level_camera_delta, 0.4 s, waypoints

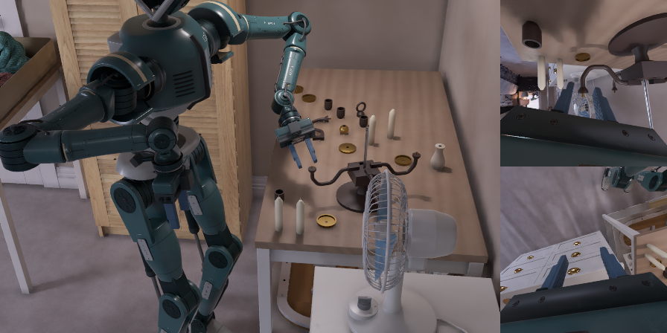R -190 868 1152, 8 100 -2, 22 1 98, 60. L 131 993 1557, 30 51 -81, 95 -26 18, 36. Base. Camera 1940, -2 54 84, 100 3 0

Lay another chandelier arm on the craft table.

R500500500 L513526458500501500500 B500500500
